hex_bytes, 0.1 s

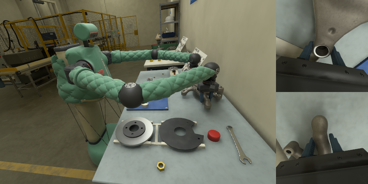R 390 475 707, -2 100 1, -100 -2 1, 43. L 416 481 998, -1 100 1, -99 -1 -14, 51. Base. Camera 535, -6 45 89, 99 12 0

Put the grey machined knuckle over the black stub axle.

7F58237AC800800800B407F08207AE8008008009F4800800800
